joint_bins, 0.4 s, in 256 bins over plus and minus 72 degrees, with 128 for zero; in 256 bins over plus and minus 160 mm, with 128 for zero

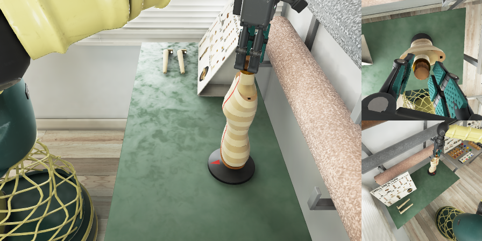R joints 152 46 36 85 128 93 66, 731 -438 364, -1 1 -100, -71 -70 0, 39. Torso joints 405. Base. Camera 373 -929 698, 28 70 -66, 93 -36 1

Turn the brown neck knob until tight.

124 131 136 129 123 131 84 88 128 128 128 128
